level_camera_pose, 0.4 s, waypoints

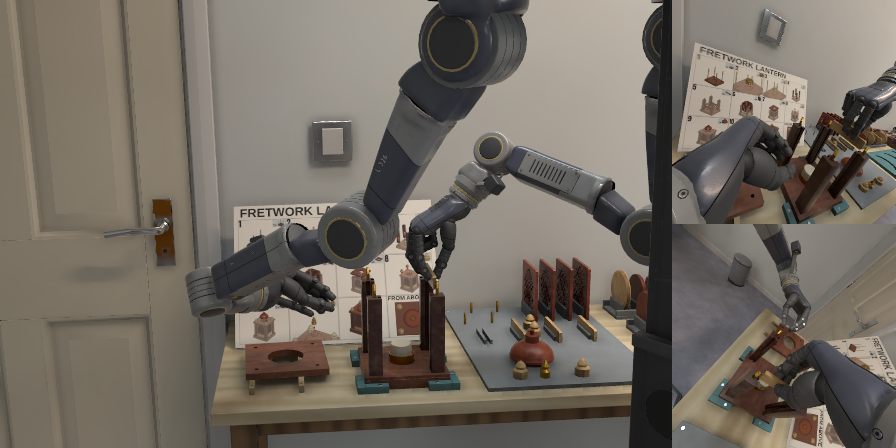R 161 395 1399, -2 100 0, -100 -2 -6, 1, tips 15 40 124, 23 56 125, 6 56 125, -10 43 56, -22 42 51. L -28 435 1368, 86 49 13, 2 22 -98, 11, tips 15 -34 124, 21 -60 126, 4 -60 125, -12 -60 122, -28 -62 109. Base. Camera 581, -1 21 98, 100 3 0
R540599600498600500400498494001t500500500i500500500m500500500r500500500l500500500 L493609592586549513502522402011t500500500i500500500m500500500r500500500l500500500 B500500500

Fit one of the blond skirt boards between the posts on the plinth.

R541601600495600500400495493000t501516494i498491497m499493497 L493609592586549513502522402010
